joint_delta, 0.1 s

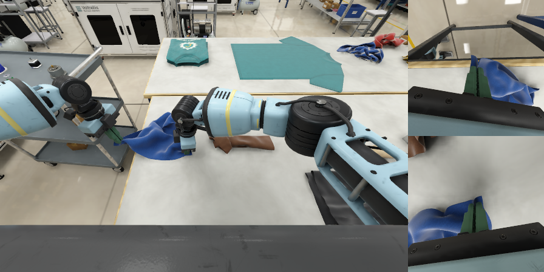R joints 100 0 -101 68 -94 71 149, 499 68 834, -1 9 -100, -98 -18 -1, 3. L joints 98 55 -87 91 94 -79 -72, 508 313 896, -6 -20 -98, 96 -27 -1, 2. Torso joints 453. Base. Head 0 52. Camera 160 0 1360, 62 0 -79, 0 -100 0

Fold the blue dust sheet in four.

R497500498497498497499497 L500500500499500500500498 B500500500 E500500
